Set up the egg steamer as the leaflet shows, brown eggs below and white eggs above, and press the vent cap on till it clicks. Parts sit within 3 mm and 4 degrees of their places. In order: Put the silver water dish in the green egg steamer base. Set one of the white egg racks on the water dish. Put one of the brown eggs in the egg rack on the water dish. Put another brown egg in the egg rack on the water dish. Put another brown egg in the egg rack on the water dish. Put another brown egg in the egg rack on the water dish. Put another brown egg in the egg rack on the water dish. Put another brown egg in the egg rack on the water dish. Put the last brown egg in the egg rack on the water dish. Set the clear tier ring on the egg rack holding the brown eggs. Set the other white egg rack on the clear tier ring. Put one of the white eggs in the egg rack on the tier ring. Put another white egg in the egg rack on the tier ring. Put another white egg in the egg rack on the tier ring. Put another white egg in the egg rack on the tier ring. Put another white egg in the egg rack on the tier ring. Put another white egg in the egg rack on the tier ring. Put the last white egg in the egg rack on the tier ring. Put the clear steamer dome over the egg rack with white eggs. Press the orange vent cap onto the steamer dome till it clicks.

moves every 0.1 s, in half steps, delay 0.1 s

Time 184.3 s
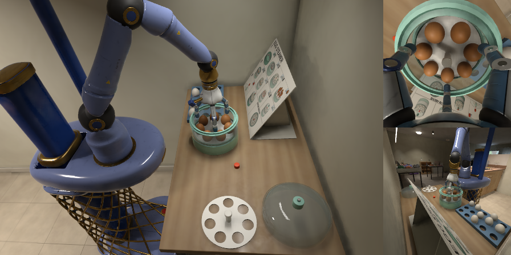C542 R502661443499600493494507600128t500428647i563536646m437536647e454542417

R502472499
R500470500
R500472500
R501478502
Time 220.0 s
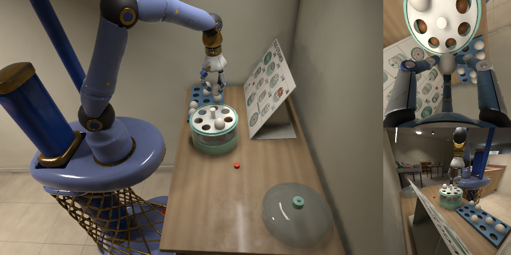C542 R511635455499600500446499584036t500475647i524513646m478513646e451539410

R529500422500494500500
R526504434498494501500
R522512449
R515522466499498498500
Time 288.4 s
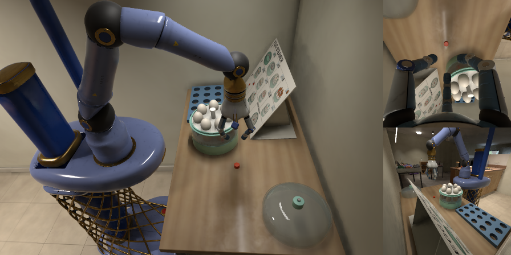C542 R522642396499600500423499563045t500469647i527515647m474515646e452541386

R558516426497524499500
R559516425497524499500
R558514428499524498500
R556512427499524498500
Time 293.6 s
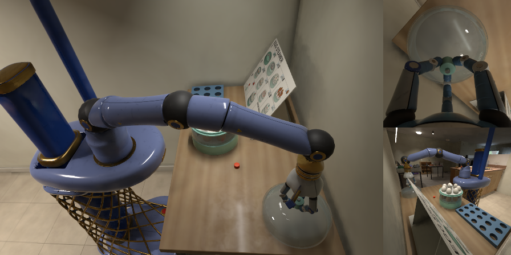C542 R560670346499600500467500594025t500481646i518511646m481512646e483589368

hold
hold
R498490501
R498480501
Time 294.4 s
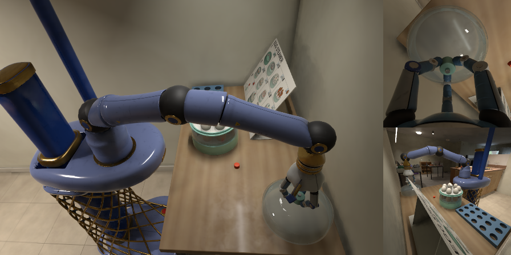C542 R559662347499600500467500594025t500481646i518511646m481512646e482584369

R493460512
R489458519
R481454529
R474452539
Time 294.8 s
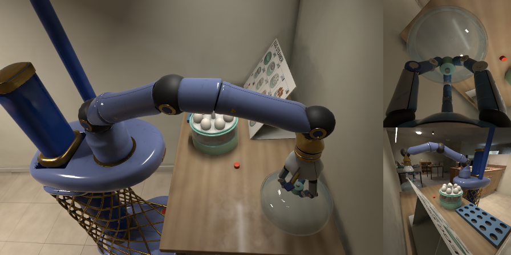C542 R557654350499600500467500594025t500481646i518511646m481512646e480579370

R472450544
R473450546
R473450546
R472452547
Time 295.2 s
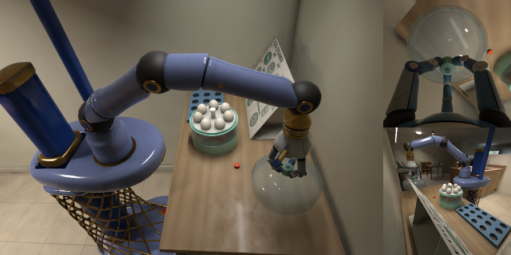C542 R551642361500600500467500594025t500481646i518511646m481512646e472562375

R472454547
R472454547
R472454547
R472454547
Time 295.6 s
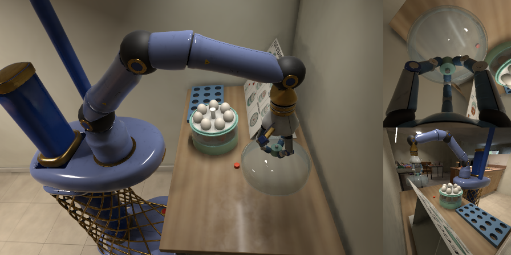C542 R545634370500600500467500594025t500481646i518511646m481512646e467554379

R472454549
R471456550
R467462551
R464468555
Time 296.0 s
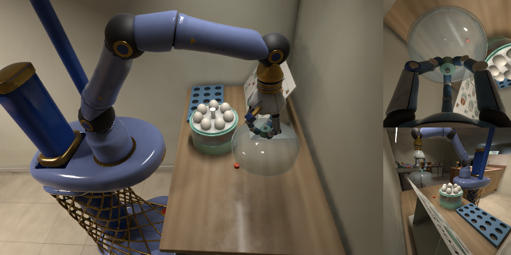C542 R539624381500600500467500594025t500481646i518511646m481512646e460546384

R466476558
R465482561
R465490561
R464494559
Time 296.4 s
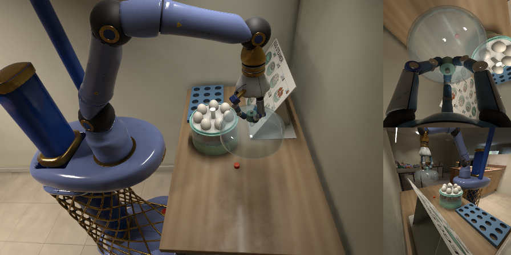C542 R531620395500600500467500594025t500481646i518511646m481512646e452540390

R462496560
R463498562i477485485
R463498562
R461498561
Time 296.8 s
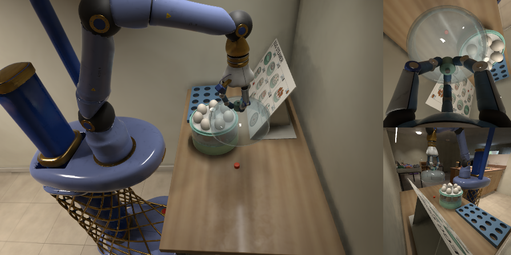C542 R523620408500600500467500594025t500481646i518510646m481512646e446536395

R461498563
R463498562
R463498562
R465496561
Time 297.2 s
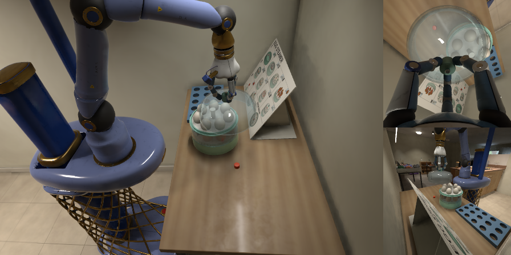C542 R514620422500600500467500594025t500481646i518510646m481512646e440533399

R465498561
R464500559
R465500557
R469502550
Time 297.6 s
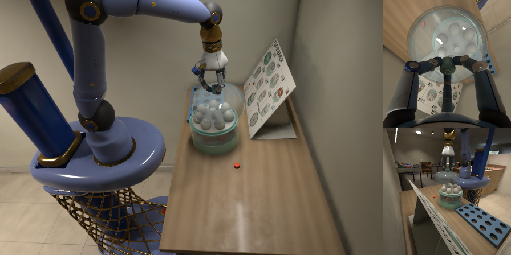C542 R506620437499600500467500594025t500481646i518510646m481512646e436532404

R481510534
R491520518
R496526506
R498528501
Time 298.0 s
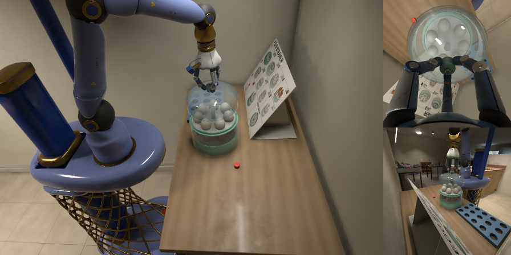C542 R503624442499600500467500594025t500481646i518510646m481512646e437532405

R497530499
R498530501
R500528500
R499528498
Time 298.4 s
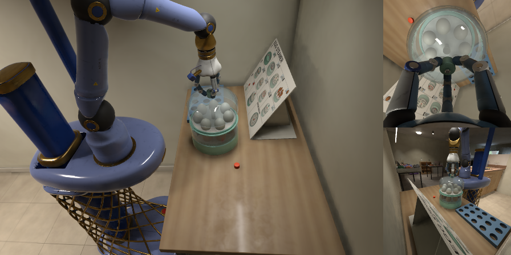C542 R503630442499600500467500594025t500481646i518510646m481512646e439533405

R500524500
R498518501
R497508499
R499502498
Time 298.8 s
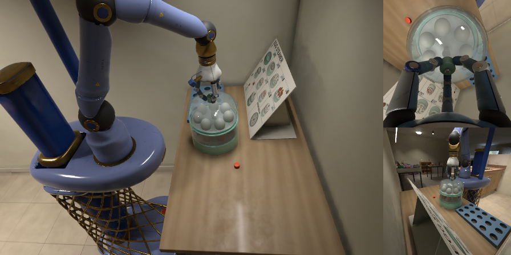C542 R502635442499600500467500594025t500481646i518510646m481512646e441534405

hold
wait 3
R502500499
R504502498498500501500
R502504499
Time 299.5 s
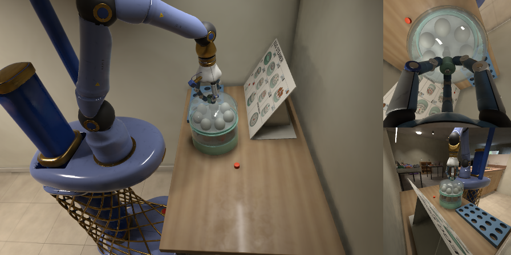C542 R503636442499600500467500594025t500481646i518510646m481512646e442534405

R500504500
R500502500
R500502500i476487485m522486486
hold
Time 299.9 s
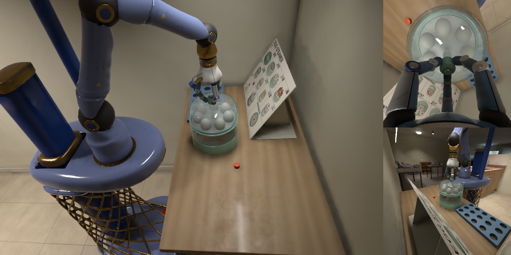C542 R503637442499600499467500594025t500481646i518510646m481512646e443534405

hold
hold
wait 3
R499500498
R499502498
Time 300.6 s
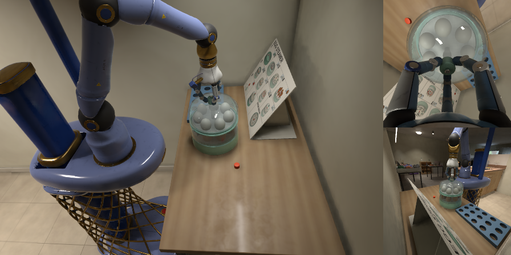C542 R503637442499600499467500594025t500481646i518510646m481511646e443534405

R500502500
R500502500
R502502499
R502504499
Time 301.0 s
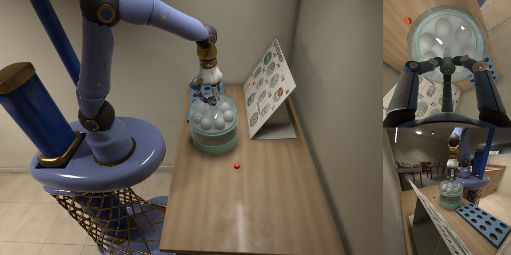C542 R503638442499600499467500594025t500481646i518510646m481511646e443535405

R500504500
R497502499
R497502499
R500502500
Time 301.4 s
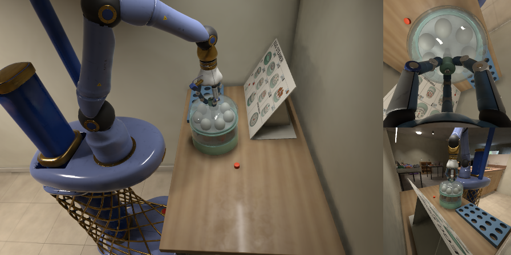C542 R503639442499600499467500594025t500481646i518510646m481511646e444535405

R500502500
R500502500
hold
R500500500
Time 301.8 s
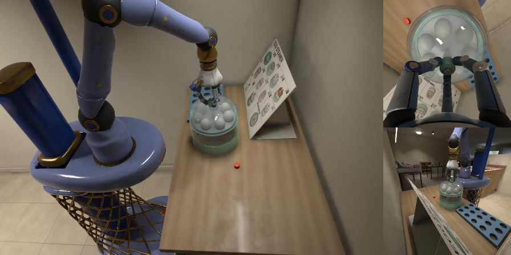C542 R503640442499600499467500594025t500481646i518510646m481511646e444535405

R500500500
R500502500
hold
R500498500
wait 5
R500500500t500514493i481488489m519489489
Rt500505498i492495497m508496497
R499498498t500499500i500501500m499500500
Rt500499500i501501500m499501500
Rt500499500i501501500m499501500
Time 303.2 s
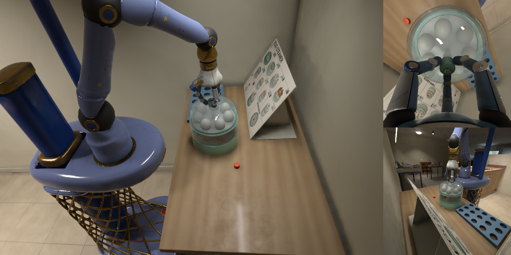C542 R503640442499600499467500594028t500479647i519511647m480512646e444535405

Rt500498500i502501500m499501500
Rt500494500i504502500m496502500
Rt500492500i507503500m493503500
Ri505503500m494503500
Rm498501500
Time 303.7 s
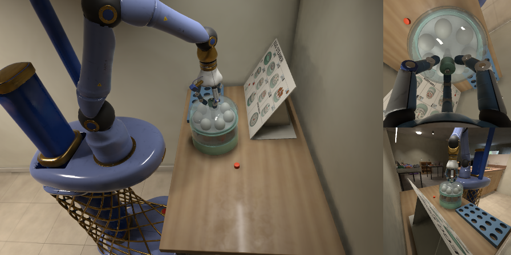C542 R503640442499600499467500594040t500472647i524514647m475515646e444535405

hold
hold
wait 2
R500492500
R500480500
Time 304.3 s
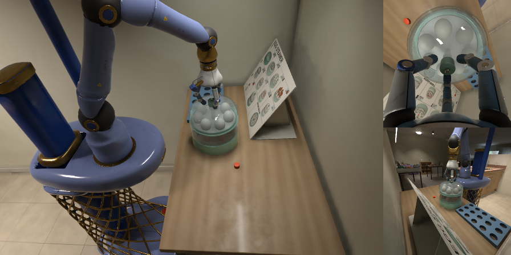C542 R503640442499600499467500594044t500470647i526515647m474515646e444535405

R500468500
R499460498
R504460489
R509466478
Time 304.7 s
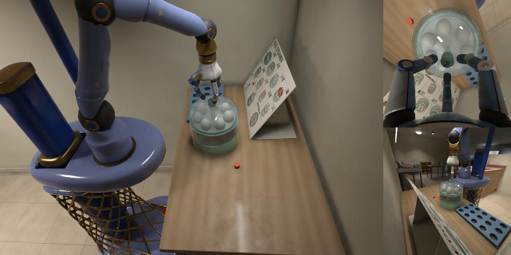C542 R503632441499600499467500594044t500470647i526515647m474515646e441534405

R519482457
R529496435
R533502424
R533504422
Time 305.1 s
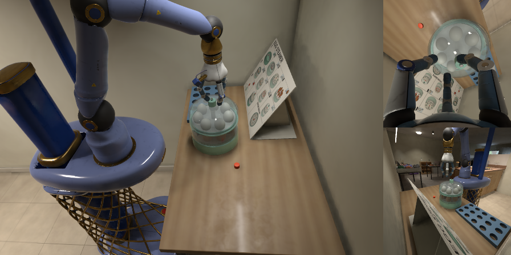C542 R508629430499600499467500594044t500470647i526515647m474515646e439533402

R536504423
R538504422
R537506420
R534512424
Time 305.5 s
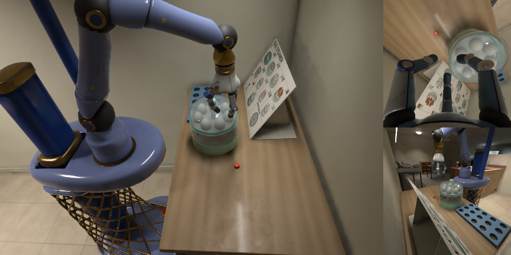C542 R517630410498600500467500594044t500470647i526515647m474515646e444535396

R524536440
R516558459501500497500
R508572480
R504578494
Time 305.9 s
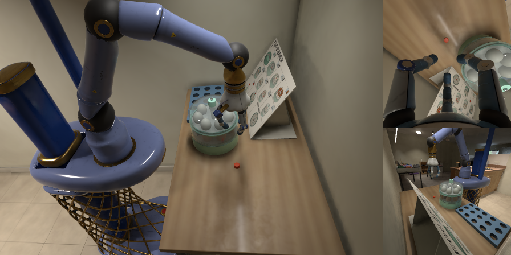C542 R521642401499600500467499594044t500470647i526515647m474515646e451539391

R503580501
R502578499
R500576500
R500574500
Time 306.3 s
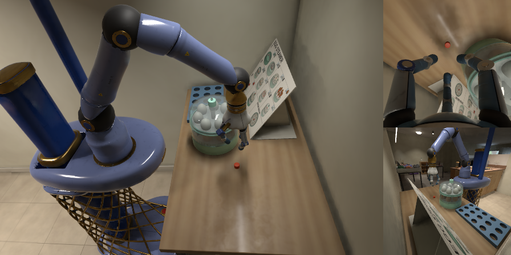C542 R522659401499600500467499594044t500470647i526515647m474515646e460545390

R499574503
R499572503
R498564501
R496554502
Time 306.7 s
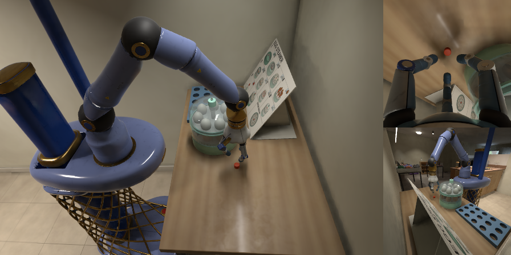C542 R521675401499600500467499594044t500470647i526515647m474515646e468553390

R497538499
R497524499
R498510501
hold
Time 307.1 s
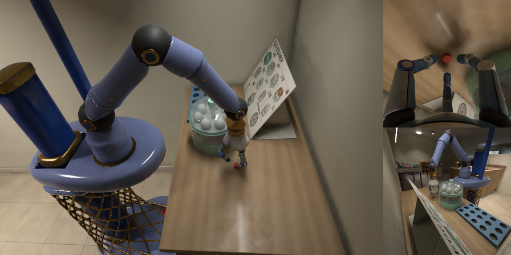C542 R521682401499600500467500594044t500470647i526515647m474515646e471556390

hold
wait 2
R499504498t500505500i496497500m504498500
R501510497
R500516500m504498500
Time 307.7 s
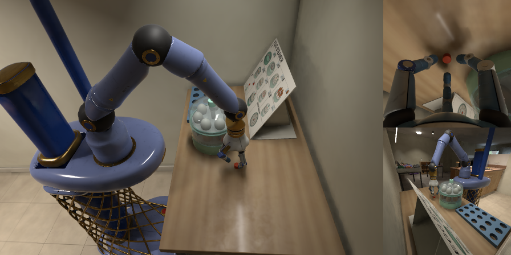C542 R521683401499600500467500594038t500474647i523514647m476514646e472556390

R501518502t500504499i495497498m505497499
R501518502t500501500i499500500m501499500
R500520500t500499500
R500516500
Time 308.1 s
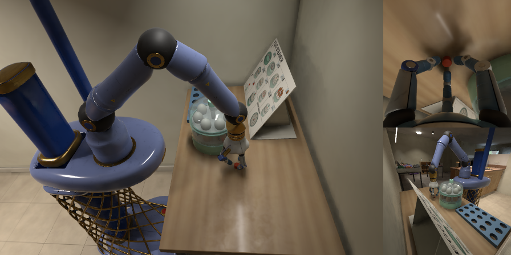C542 R521686401499600500467500594032t500476646i521512646m479512646e473558390

R500512500t500499500
hold
hold
hold
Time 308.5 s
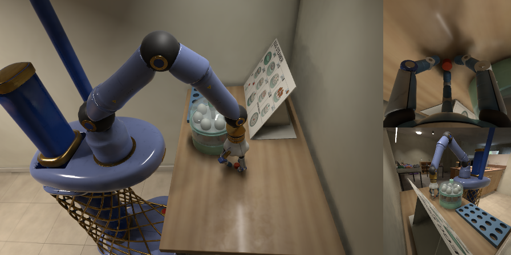C542 R521689401499600500467500594034t500475646i521513647m479513646e475560390

Rt500505500i496497500m504498500
hold
Ri495497500m504498500
Rt500505500i495497500m504498500
Rt500505500i495497500m504498500
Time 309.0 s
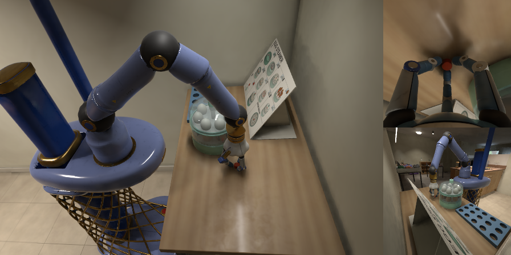C542 R521689401499600500467500594025t500480646i517510647m482511646e475560390

Ri495497500m504497500
Rt500505500i495497500m504497500
Rt500504498i494497497m505497498
Rt500510495i486492492m513493493
Rt500516491i479488486m520488487
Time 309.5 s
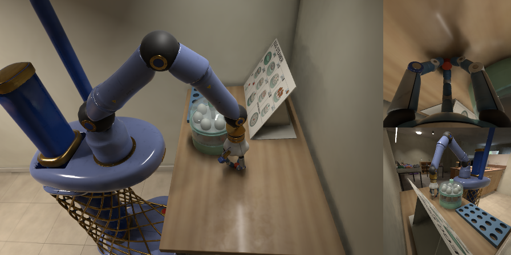C542 R521688401499600500467500594018t500483647i514508648m485509647e475560390

Rt500516491i479488485m521488486
hold
hold
R500492500i480489487
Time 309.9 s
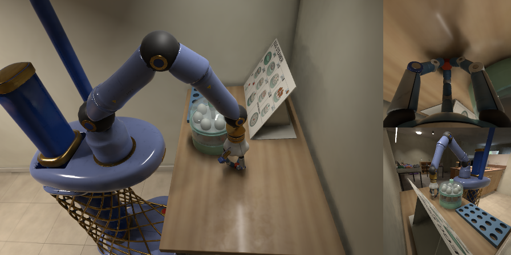C542 R521689401499600500467500594015t500485646i512507646m486508646e475560390

R500480500
R500464500
R501448502
R500436500
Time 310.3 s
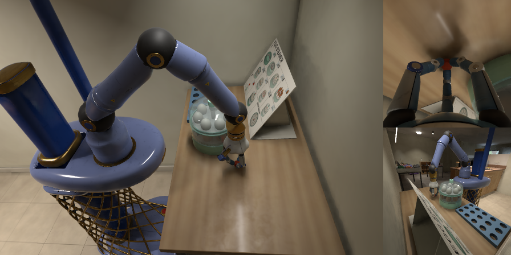C542 R521683401500600500467500594015t500485646i512507646m486508646e471555390

R498428501
R498424501
R500422500
R501422502
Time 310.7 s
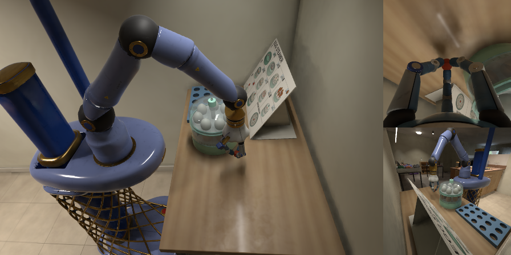C542 R521669401500600500467500594015t500485646i512507646m486508646e464549390

R501422502
R502424499
R500426500
R500426500
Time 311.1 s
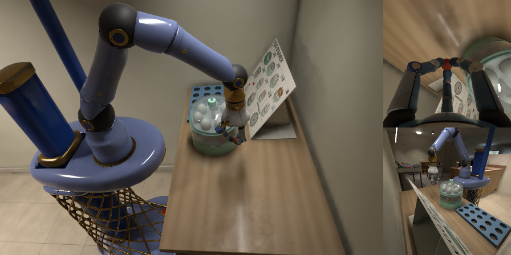C542 R521651401500600500467500594015t500485646i512507646m486508646e455542390

R498424501
R493426512
R487432524
R481450540
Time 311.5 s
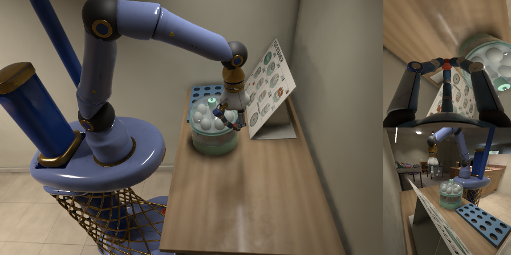C542 R520635402500600500467500594015t500485646i512507646m486508646e447537392

R478468551
R477484558
R474494561
R474498561
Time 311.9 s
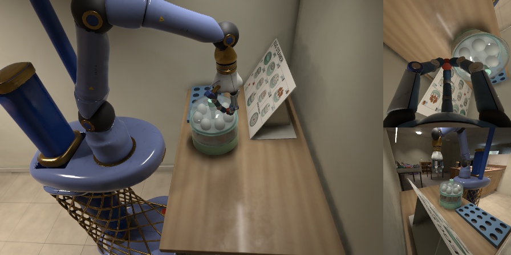C542 R516627413500600500467500594015t500485646i512507646m486508646e441534396

R474498561
R472500562
R470500563
R472500562i480491488m520488486
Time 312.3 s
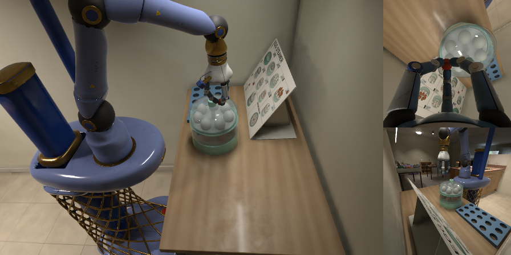C542 R510626427500600500467500594015t500485646i512507646m486509646e439533400

R474500557
R479502548
R485508534
R492516520
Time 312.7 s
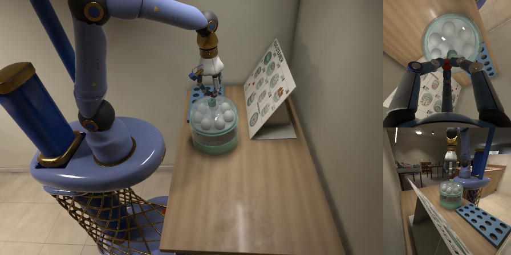C542 R504627439500600500467500594015t500485646i512507646m485508646e438532404

R497518508
R498518501
R499516498
hold
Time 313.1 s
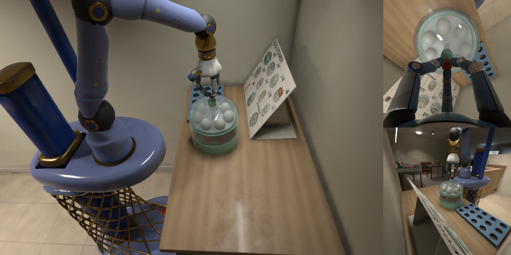C542 R503631442499600500467500594015t500485646i512507646m485508646e440533404

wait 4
R500500500
hold
R500502500
R498502501
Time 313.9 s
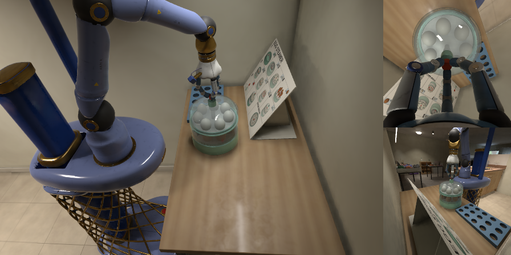C542 R503632442499600500467500594015t500485646i512507646m485508646e440533404

R498502501
hold
R499502498
hold
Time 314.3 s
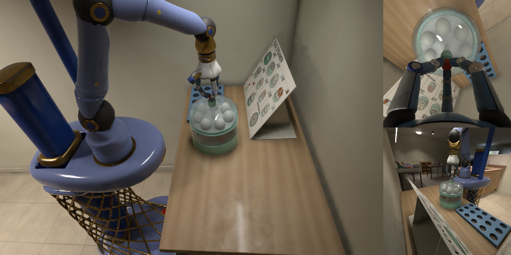C542 R503632442499600500467500594015t500485646i512507646m485508646e440533404

R500502500
R500502500
R500502500
R500502500
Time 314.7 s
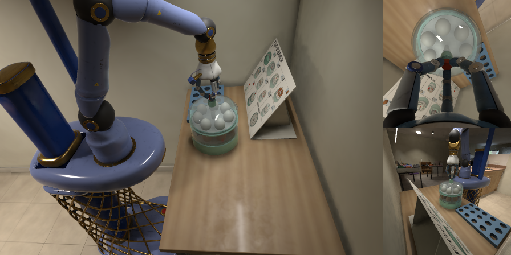C542 R503633442499600500467500594015t500485646i512507646m485508646e440533404

R499502498
R499504498
hold
R502502499
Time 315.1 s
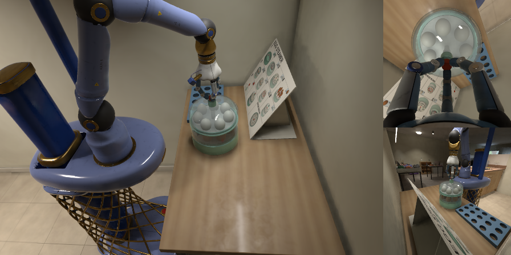C542 R502633442500600500467500594015t500485646i512507646m485508646e440533404

hold
R500502500
hold
R501504502
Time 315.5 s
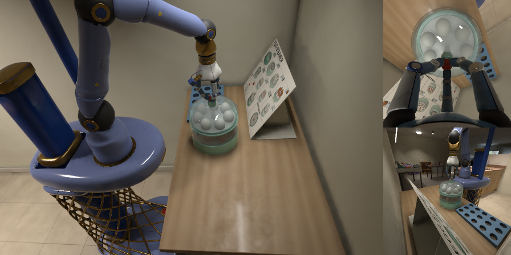C542 R503634442500600500467500594015t500485646i512507646m485508646e441534404

hold
R500500500
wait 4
R500500500
hold
R500502500
hold
R500504500
hold
R501504502
hold
R500506500
